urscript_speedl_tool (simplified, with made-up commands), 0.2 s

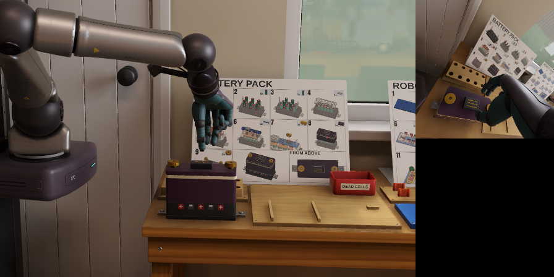R 0 313 1361, 0 100 0, 30 0 95, 42, tips 15 19 125, 23 76 125, 6 76 125, -10 41 66, -21 39 59. Base. Camera 475, 0 22 98, 100 -1 0

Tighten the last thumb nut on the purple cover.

speedl(in_tool([0.052, -0.005, -0.002, -0.01, 0.01, -0.67]), a=5)
rq_move(142)
set_thumb([0.000, 0.000, 0.000])
set_index([0.000, 0.000, 0.000])
set_middle([0.000, 0.000, 0.000])
set_ring([0.000, 0.000, 0.000])
set_little([0.000, 0.000, 0.000])
set_base([0.000, 0.000, 0.00])
